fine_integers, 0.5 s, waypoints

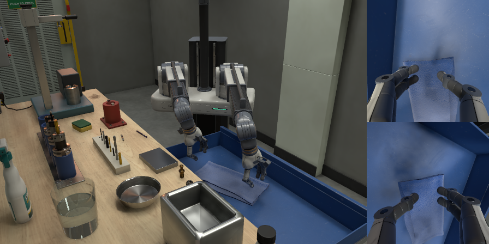R 539 85 855, -31 19 -93, -83 43 36, 36, tips 0 -27 145, 12 26 147, -12 26 146. L 663 343 831, -16 19 -97, 80 -56 -24, 36, tips 0 27 146, 12 -26 147, -12 -26 146. Camera 1743 344 1563, -88 -24 -41, -25 97 -3
53931,8484,85546,15153,-25039,-4865,3610,0,-2690,14543,1151,2622,14654,-1152,2638,14645,66332,34319,83090,-25731,-13280,836,3593,0,2702,14560,1152,-2588,14665,-1152,-2615,14634

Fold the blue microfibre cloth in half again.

52150,5240,92303,15394,-25629,-4895,3639,0,-2747,14529,1151,2643,14646,-1152,2660,14638,65601,34883,83051,-29145,-6835,663,3602,0,2728,14534,1151,-2576,14671,-1152,-2640,14624
